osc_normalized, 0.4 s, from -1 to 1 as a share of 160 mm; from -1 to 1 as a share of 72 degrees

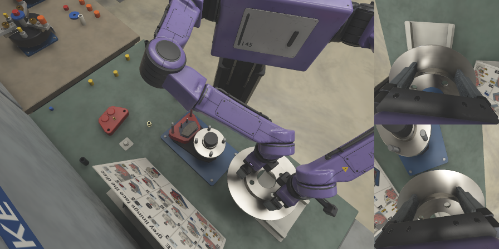R 457 34 164, 0 1 -100, -74 67 0, 94. L 537 124 166, 0 1 -100, 75 -66 -1, 94. Base. Camera 707 -172 888, -44 -4 -90, -18 98 5

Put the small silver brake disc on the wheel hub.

[-0.061, -0.084, 0.081, -0.001, 0.002, -0.014, -1.00, -0.052, -0.095, 0.076, 0.005, 0.001, -0.014, -1.00, 0.000, 0.000, 0.000]
